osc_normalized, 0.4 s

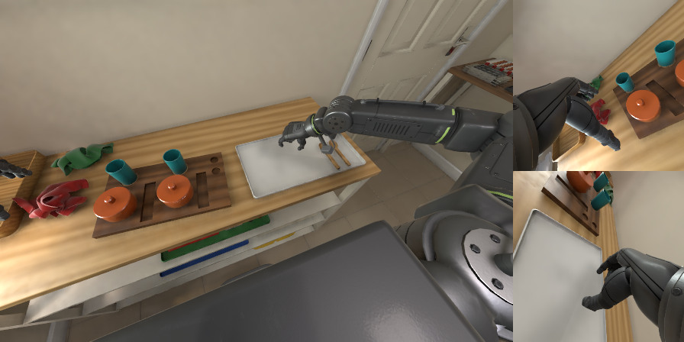R 466 -277 970, 22 -14 -97, 56 83 1, 33, tips 13 7 105, 13 69 105, 5 37 63, -8 34 56, -18 32 50. L 432 370 1110, 0 0 -100, -100 0 0, 81, tips 13 10 103, 18 -89 104, 3 -90 105, -11 -90 102, -24 -88 86. Base. Head -20 55. Camera 120 -24 1410, 54 -20 -82, -34 -94 0

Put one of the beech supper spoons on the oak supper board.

[-0.159, -0.446, -0.137, -0.050, -0.146, 0.383, 0.40, -0.001, 0.029, 0.000, 0.000, -0.025, 0.000, 0.000, 0.000, 0.000, 0.000, 0.000, 0.000, 0.000, 0.000, 0.000, -0.001, -0.002, 0.001, 0.005, 0.000, 0.000, -1.00, 0.000, 0.000, 0.000, 0.000, 0.000, 0.000, 0.000, 0.000, 0.000, 0.000, 0.000, 0.000, 0.000, 0.000, 0.000, 0.000, 0.000, 0.000, 0.000, 0.000]
